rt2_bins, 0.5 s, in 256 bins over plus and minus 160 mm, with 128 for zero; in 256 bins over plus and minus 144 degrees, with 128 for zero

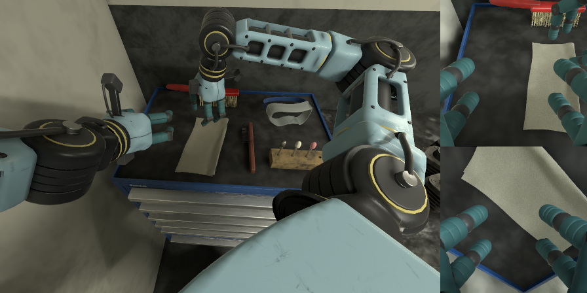R 445 -287 119, 22 5 -97, -96 20 -20, 45, tips 18 -30 131, 19 30 131, -19 30 131, -19 -30 131. L 433 -127 190, 60 -59 -54, -70 -72 0, 69, tips 19 43 131, 19 -43 131, -19 -43 131, -19 43 131. Camera 110 -52 466, 47 -41 -78, -66 -75 0

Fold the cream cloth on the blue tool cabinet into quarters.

0 123 137 102 128 133 112 154 128 128 128 128 128 128 128 128 128 128 128 128 164 179 139 128 128 134 96 128 128 128 128 128 128 128 128 128 128 128 128
